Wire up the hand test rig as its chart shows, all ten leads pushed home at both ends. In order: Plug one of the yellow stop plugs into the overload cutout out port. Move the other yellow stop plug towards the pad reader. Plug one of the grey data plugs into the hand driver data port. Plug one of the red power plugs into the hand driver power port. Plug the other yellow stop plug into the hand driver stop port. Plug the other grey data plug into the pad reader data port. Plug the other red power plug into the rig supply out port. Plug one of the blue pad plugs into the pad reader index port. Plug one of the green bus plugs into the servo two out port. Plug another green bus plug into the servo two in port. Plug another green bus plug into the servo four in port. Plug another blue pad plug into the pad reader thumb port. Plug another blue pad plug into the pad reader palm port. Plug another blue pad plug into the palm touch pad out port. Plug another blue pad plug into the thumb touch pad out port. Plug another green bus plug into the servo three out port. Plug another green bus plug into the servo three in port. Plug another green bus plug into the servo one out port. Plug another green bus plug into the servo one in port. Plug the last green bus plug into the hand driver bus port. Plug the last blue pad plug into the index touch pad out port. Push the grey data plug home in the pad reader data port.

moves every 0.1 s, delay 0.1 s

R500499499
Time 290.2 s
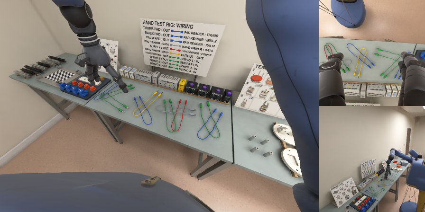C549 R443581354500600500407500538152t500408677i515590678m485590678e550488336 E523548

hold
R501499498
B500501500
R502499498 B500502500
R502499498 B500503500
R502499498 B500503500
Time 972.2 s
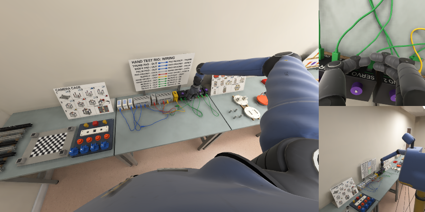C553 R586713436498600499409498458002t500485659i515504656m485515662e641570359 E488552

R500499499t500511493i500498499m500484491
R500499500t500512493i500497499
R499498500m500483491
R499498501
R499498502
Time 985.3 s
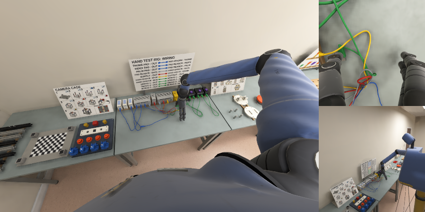C553 R551715398501600496518496402152t500408676i515590678m485591678e634570365 E488552

R486500496499509500500
R486499496499509500500t500502501
R486499497499508500500
R485500497499508500500t500503501
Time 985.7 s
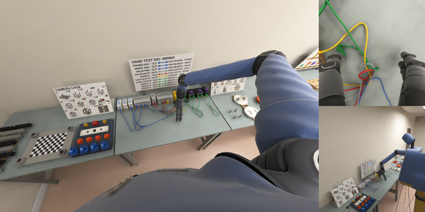C553 R546715397500600496504496400152t500407676i515590678m485591678e631572366 E488552

R486500498499509500500
R486499498499509500500
R486499498499509500500
R486500498499509500500
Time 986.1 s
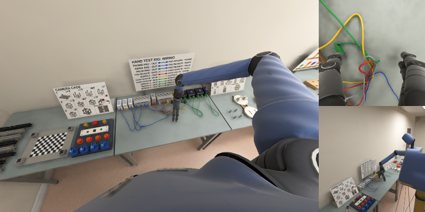C553 R540715397499600496491496401152t500408677i515590678m485591678e628574368 E488552

R486500499499509500500
R488500499499507500500
hold
hold
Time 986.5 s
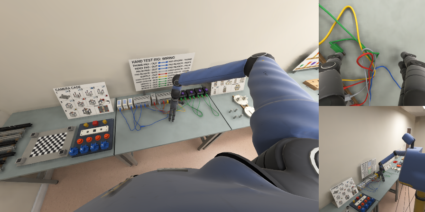C553 R535715397499600496479496402152t500408677i515590678m485591678e625576369 E488552

hold
R499497499
R500495500
R503494501499496500500
R507494502500492500500t500499500
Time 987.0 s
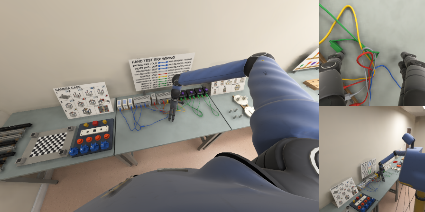C553 R535714397499600495479495402152t500410677i515590678m485591678e625576369 E488552

R510495504500490500500
R511496504500490500500
R507497502500494500500
hold
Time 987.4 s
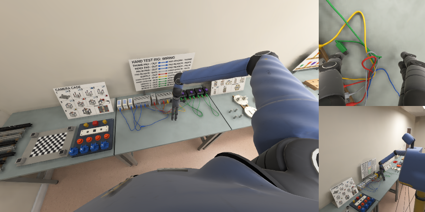C553 R539713398500600495493495400152t500409677i515590678m485591678e627573368 E488552

R499499499
hold
hold
hold
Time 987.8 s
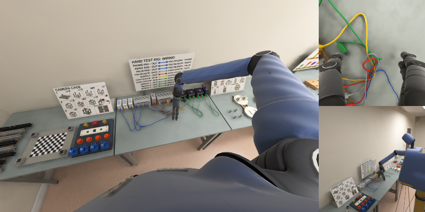C553 R540713399500600495494495400152t500408677i515590678m485591678e627573368 E488552

R504499499
R509499499
R511499498
R511499498
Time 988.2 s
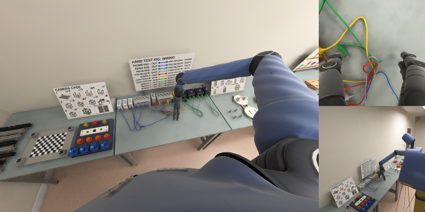C553 R543713399500600495494495400152t500408677i515590678m485591678e630573367 E488552

hold
R501499499
hold
hold
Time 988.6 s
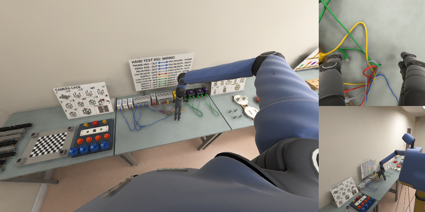C553 R545713399500600495494495400152t500408677i515590678m485591678e631573366 E488552

hold
R500499498
hold
R500500498
R499501499
